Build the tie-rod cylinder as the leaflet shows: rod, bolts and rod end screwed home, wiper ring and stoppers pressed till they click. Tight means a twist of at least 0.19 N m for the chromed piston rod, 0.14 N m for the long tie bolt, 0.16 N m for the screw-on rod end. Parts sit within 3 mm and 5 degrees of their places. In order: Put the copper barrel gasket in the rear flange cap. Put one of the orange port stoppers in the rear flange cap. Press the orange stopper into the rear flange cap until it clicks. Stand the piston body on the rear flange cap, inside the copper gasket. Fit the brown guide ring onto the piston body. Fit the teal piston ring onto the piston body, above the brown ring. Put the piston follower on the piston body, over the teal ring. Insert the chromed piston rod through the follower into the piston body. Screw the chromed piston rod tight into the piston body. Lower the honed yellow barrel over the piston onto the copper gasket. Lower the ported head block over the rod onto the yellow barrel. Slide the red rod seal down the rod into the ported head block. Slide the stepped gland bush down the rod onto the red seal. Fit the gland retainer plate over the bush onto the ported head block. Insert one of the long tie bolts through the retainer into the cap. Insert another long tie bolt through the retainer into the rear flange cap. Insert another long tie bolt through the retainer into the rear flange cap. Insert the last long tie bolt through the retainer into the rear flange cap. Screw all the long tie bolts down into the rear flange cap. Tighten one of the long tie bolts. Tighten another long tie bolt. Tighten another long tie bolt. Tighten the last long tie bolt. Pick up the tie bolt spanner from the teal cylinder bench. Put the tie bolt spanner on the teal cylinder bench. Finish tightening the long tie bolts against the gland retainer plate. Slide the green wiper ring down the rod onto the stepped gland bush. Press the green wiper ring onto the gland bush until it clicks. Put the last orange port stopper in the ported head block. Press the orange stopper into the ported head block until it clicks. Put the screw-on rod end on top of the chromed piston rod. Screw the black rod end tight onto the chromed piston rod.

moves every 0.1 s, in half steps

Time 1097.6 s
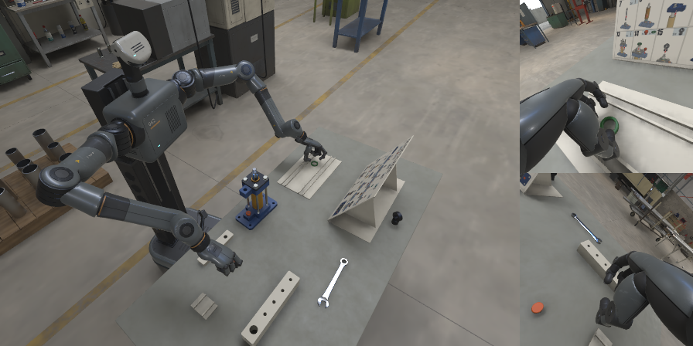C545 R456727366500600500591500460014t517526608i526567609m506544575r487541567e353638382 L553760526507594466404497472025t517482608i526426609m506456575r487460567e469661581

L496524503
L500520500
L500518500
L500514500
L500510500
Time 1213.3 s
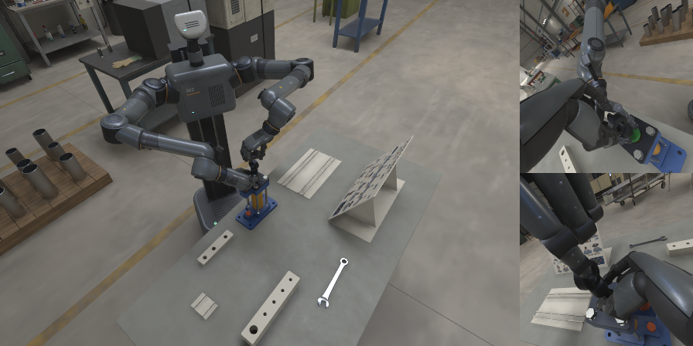C545 R480708453551554566572515432008t516529623i525561624m506545563r486543556e356653466 L480685454495600499594505534022t517480623i526427625m506456575r487460567e535644543

L498482500
hold
L500500498
L500500498
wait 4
L500502498
hold
L500500498
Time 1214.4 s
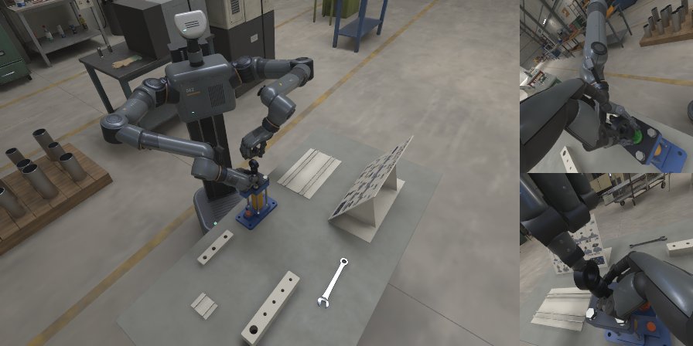C545 R480708453551554566572515432008t516529623i525561624m506545563r486543556e356653466 L480682454495600499594505534022t517480623i526427625m506456575r487460567e534643543

hold
hold
Rt504521493i499482493 L507490515500490500500
R500500498t500499500i500499500 L516480531500480500500
Ri500501500 L524478550500472500500
R497498496t500499500i500501500 L529482564500466500500e528468590
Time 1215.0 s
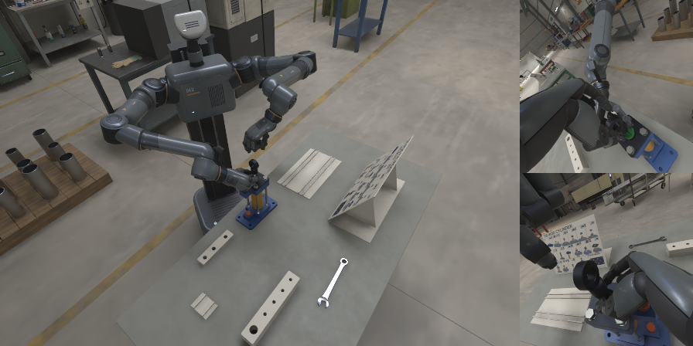C545 R480708453551555566572515432012t516526624i525563625m506545563r486543556e356653466 L484679462495600498587505549022t517480623i526426625m506456575r487460567e538640553

R487488484t500499500i500502500 L532490571500462500500
R473474468i500502500 L531496574500462502500
R458462453t501493500i501509500m500499504r500498504 L529500576500464502500
R448458443t501490500i501512500m500498507r500497506 L529500574500464500500
R440458440m500499508r500498507 L531500574502464500500
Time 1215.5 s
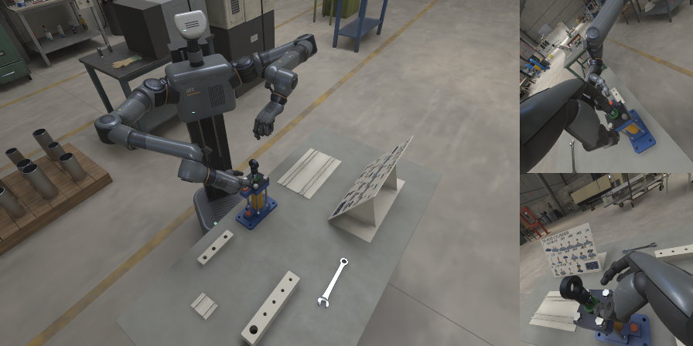C545 R470699441552555566572515432023t517519624i526573625m506543568r487541561e350654467 L492678482496600496564506576022t517481623i526426625m506456575r487460567e542634583

R436462441t500496500m500500507r500499506e473496509 L530500572502464500500
R434464442m500500505r500500504e477492509 L526498558500470500500
R434466446m500500503 L519500543500478500500
R446474455m500500502r500500501 L510500522
R463482466r500500501 L503500506502498500500
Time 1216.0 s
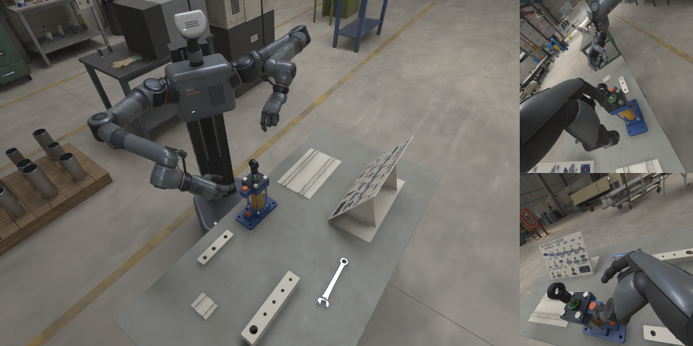C545 R455691428552555566572514432027t517516624i526576625m506544574r487540566e344653470 L497678494497600495547506588022t517481623i526426625m506456575r487460567e537631603

R482492483
R495498495
hold
L500500502
hold
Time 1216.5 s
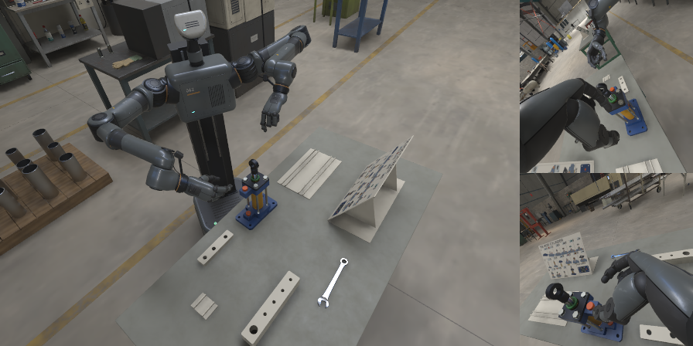C545 R452690426551555566572515432027t517516624i526576625m506544575r487540567e344653470 L497678494497600496548505588022t517481623i526426625m506456575r487460567e537632603

hold
hold
hold
hold
hold
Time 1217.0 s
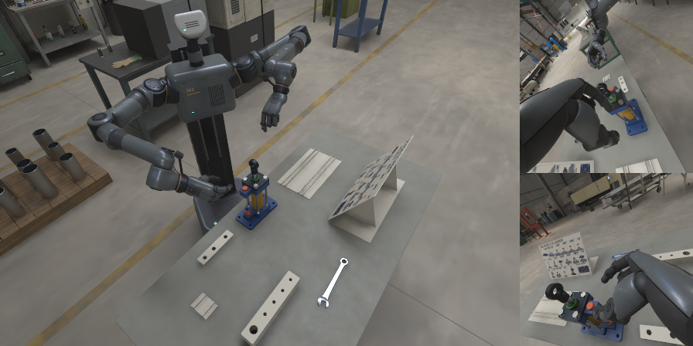C545 R452690426551555566572515432027t517516624i526576625m506544575r487540567e344653470 L497678494497600496548505588022t517481623i526426625m506456575r487460567e537632603

hold
hold
hold
hold
hold
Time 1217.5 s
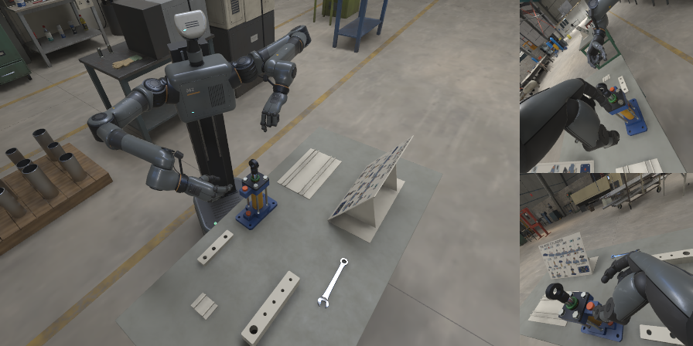C545 R452690426551555566572515432027t517516624i526576625m506544575r487540567e344653470 L497678494497600496548505588022t517481623i526426625m506456575r487460567e537632603

done
